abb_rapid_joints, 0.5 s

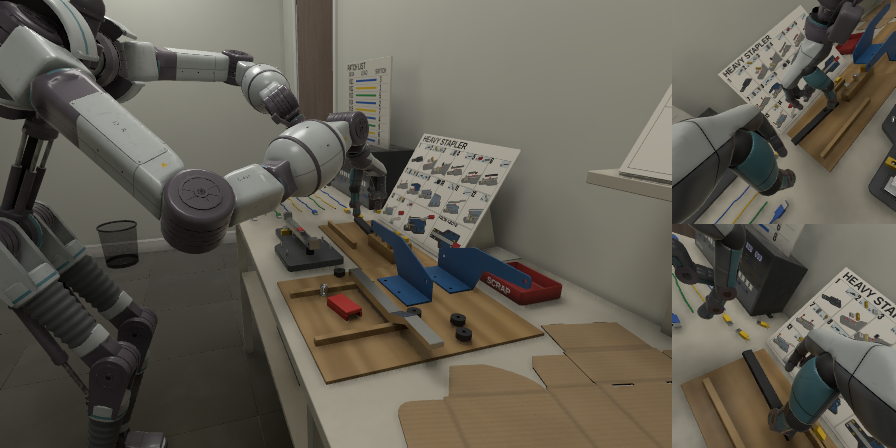R joints 71 28 -48 96 47 -71 9, 785 -30 81, 0 0 -100, 78 62 0, 47, tips 21 12 152, 22 104 153, 9 55 93. L joints 117 49 -108 122 45 -63 78, 668 108 135, 0 0 -100, -99 17 0, 13, tips 22 -35 154, 23 -81 155, 9 -54 93. Torso joints 468. Camera 534 -1143 385, 14 95 -30, 99 -14 0
T_ROB_R: MoveAbsJ [70.8,27.9,-47.8,95.5,47.2,-71.2,8.7], vmax, fine, tool0;
T_ROB_R: g_MoveTo 47.2;
T_ROB_R: Set_thumb [21.4,11.5,152.2];
T_ROB_R: Set_index [21.6,103.7,153.3];
T_ROB_R: Set_middle [8.9,54.6,92.5];
T_ROB_L: MoveAbsJ [116.8,48.5,-108.3,122.0,44.7,-63.1,78.3], vmax, fine, tool0;
T_ROB_L: g_MoveTo 12.6;
T_ROB_L: Set_thumb [21.8,-34.6,153.6];
T_ROB_L: Set_index [23.1,-81.2,155.2];
T_ROB_L: Set_middle [8.8,-54.0,93.0];
Set_torso [467.6];

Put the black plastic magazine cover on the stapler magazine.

T_ROB_R: MoveAbsJ [68.2,24.9,-47.5,98.1,30.7,-77.2,29.9], vmax, fine, tool0;
T_ROB_R: g_MoveTo 22.8;
T_ROB_R: Set_thumb [24.7,30.3,133.5];
T_ROB_R: Set_index [24.9,90.1,135.3];
T_ROB_R: Set_middle [8.9,54.2,92.3];
T_ROB_L: g_MoveTo 13.1;
T_ROB_L: Set_thumb [21.9,-34.4,153.6];
T_ROB_L: Set_index [23.0,-81.6,155.2];
T_ROB_L: Set_middle [8.8,-54.1,93.1];
